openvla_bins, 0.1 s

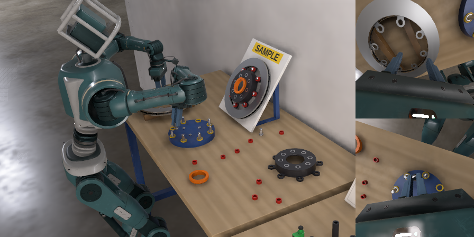R -7 19 1874, -11 98 16, -79 -18 58, 11. L -76 -138 2137, 13 88 46, -26 48 -84, 62. Base. Camera 968, -13 -88 -45

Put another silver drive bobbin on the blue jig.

124 120 145 128 128 127 16 128 128 128 128 128 128 144 128 128 128
